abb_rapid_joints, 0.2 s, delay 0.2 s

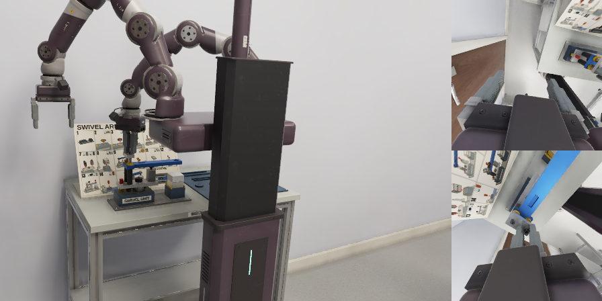R joints -62 44 19 78 -1 38 108, 282 221 208, 1 0 -100, -71 -70 0, 15. L joints 54 22 8 116 -1 34 -53, 268 475 312, 0 1 -100, 0 -100 -1, 94. Torso joints 855. Base. Camera -1060 650 551, 83 -52 -23, -51 -86 7
T_ROB_R: MoveAbsJ [-61.6,44.5,19.4,78.2,-0.6,37.7,107.7], vmax, fine, tool0;
T_ROB_R: g_MoveTo 14.7;
T_ROB_L: MoveAbsJ [53.6,22.0,7.7,115.9,-0.6,34.2,-53.2], vmax, fine, tool0;
T_ROB_L: g_MoveTo 94.0;
Set_torso [855.2];
Set_base [0.0,0.0,0.0];

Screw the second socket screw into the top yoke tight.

T_ROB_R: MoveAbsJ [-61.5,44.5,19.6,77.8,-0.3,38.0,55.9], vmax, fine, tool0;
Set_base [0.1,0.1,0.0];
